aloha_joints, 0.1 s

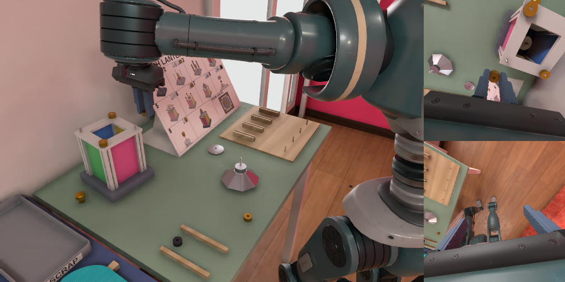R joints 92 52 -62 119 -73 115 -109, 357 -215 383, 0 0 -100, 0 -100 0, 110. L joints 45 104 -58 102 -82 76 139, 307 554 212, 0 0 -100, 66 76 0, 20. Torso joints 454. Base. Camera -458 493 614, 82 -12 -55, -15 -99 0
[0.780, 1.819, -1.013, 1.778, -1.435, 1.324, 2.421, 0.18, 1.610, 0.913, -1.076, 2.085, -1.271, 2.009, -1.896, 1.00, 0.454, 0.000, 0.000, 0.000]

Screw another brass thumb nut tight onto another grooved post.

[0.829, 1.807, -1.060, 1.742, -1.443, 1.331, 2.477, 0.10, 1.607, 0.914, -1.077, 2.087, -1.274, 2.007, -1.897, 1.00, 0.455, 0.000, 0.000, 0.000]
